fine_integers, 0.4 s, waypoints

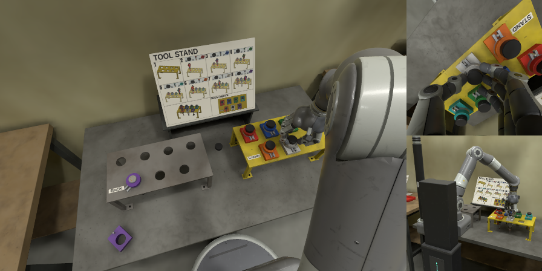R 511 -303 201, 5 2 -100, 70 71 5, 32, tips 0 -27 175, 30 19 177, 0 28 179, -30 21 177. Base. Camera 222 151 839, 52 -14 -84, -27 -96 0
51081,-30334,20146,11746,28716,563,3168,0,-2691,17522,3034,1939,17680,0,2808,17861,-3034,2058,17712,0,0,0

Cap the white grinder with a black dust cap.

51180,-30306,19594,11739,28709,577,1695,0,-2088,17370,3034,1973,17688,0,1799,17600,-3034,2092,17720,1,2,-1
